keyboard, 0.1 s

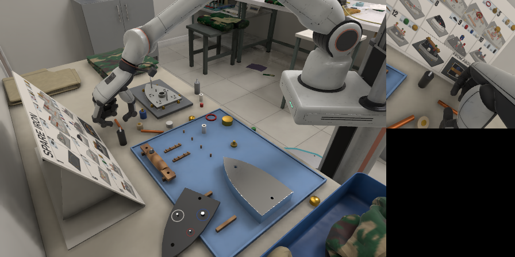R -275 527 712, 0 100 1, -85 1 -52, 19, tips 24 38 155, 24 95 157, 9 62 105, -14 57 94, -30 55 84. Base. Camera 551, -1 61 79, 100 2 0

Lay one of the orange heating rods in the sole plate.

-
